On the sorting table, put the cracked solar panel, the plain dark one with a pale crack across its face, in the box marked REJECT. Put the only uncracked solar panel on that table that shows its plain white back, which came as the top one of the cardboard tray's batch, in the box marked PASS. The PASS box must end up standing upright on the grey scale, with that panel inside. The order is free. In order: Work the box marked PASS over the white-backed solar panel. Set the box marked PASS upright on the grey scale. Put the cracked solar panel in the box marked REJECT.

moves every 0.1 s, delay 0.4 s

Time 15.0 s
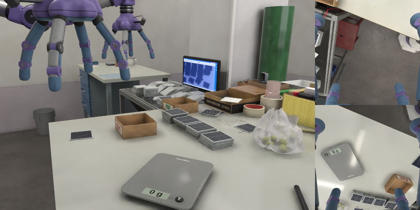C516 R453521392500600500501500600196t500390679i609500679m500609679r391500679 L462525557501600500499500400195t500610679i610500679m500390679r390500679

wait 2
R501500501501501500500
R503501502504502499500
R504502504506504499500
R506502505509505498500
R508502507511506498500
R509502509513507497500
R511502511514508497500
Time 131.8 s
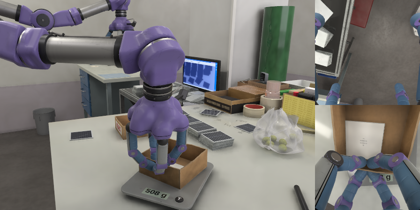C516 R497576391499598520519519404008t500483675i513499674m499511674r489499674 L447525619501600500499500400195t500610679i610500679m500390679r390500679

Rt500489503i515502504m501515504r485501504
Rm501512503r488501503
R500498500m500507502r494500502
R500494501i502500501r497500501
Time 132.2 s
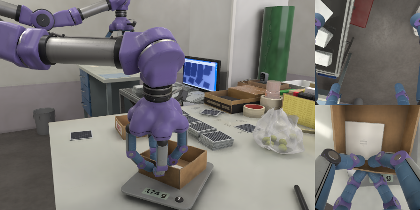C516 R497576391498598520519519404019t500478676i518499674m499516674r484499674 L447525619501600500499500400195t500610679i610500679m500390679r390500679

R500488501m500502501r498500501
R499481501
R498475501
R497472502
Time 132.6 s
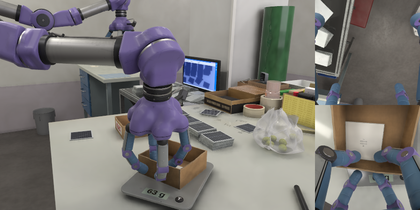C516 R497575391499598520519519404042t500468678i531500678m500530678r470500678 L447525619501600500499500400195t500610679i610500679m500390679r390500679

R497474503
R498485502
R500495500
hold
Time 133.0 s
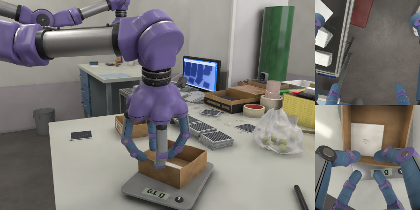C516 R497567392499598519519519404043t500468678i531500679m500531679r469500679 L447525619501600500499500400195t500610679i610500679m500390679r390500679

hold
R498500503t500498500i502500500m500502500r498500500
R489501515499499500500t500486500i514500500m500514500r486500500
R479502528498499500500t500477500i523500500m500523500r477500500
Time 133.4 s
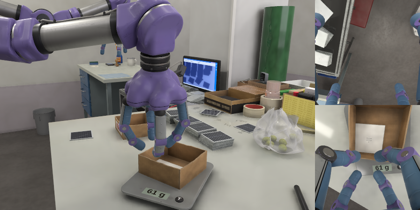C516 R496561392499598520519519404043t500468678i531500679m500531679r469500679 L447525619501600500499500400195t500610679i610500679m500390679r390500679

R473502536498498500500
R471502539498498500500
R470502541498498500500
R470502542498498501500
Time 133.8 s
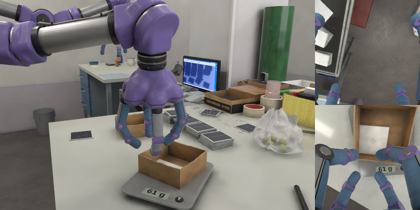C516 R493561397499598518520518404060t500459679i539500679m500539679r461500679 L447525619501600500499500400195t500610679i610500679m500390679r390500679

R470503541498498501500
R469505542499498501500
R468507542499498501500
R468508543499498501500
